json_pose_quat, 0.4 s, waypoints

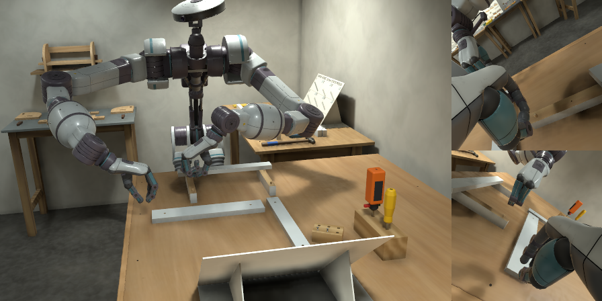R 739 -271 879, 0 20 -98, 0 98 20, 8, tips 22 44 154, 30 73 155, 6 72 154. L 630 -77 888, 0 0 -100, -12 99 0, 0, tips 23 -50 132, 28 -64 134, 9 -56 79. Base. Camera 2153 -198 1496, -94 15 -31, 16 99 -3
{"right": {"position": [0.739, -0.271, 0.879], "rotation": [0.001, 0.001, 0.995, 0.099], "gripper": 0.008, "thumb": [0.022, 0.044, 0.154], "index": [0.030, 0.073, 0.155], "middle": [0.006, 0.072, 0.154]}, "left": {"position": [0.630, -0.077, 0.888], "rotation": [0.001, 0.060, -0.998, 0.000], "gripper": 0.000, "thumb": [0.023, -0.050, 0.132], "index": [0.028, -0.064, 0.134], "middle": [0.009, -0.056, 0.079]}, "base": [0.000, 0.000, 0.000]}

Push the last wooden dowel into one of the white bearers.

{"right": {"rotation": [0.001, 0.003, 0.996, 0.094], "thumb": [0.021, 0.044, 0.154]}, "left": {"position": [0.630, -0.095, 0.857], "rotation": [-0.001, 0.060, -0.998, 0.002], "thumb": [0.028, -0.072, 0.118], "index": [0.032, -0.044, 0.121]}}
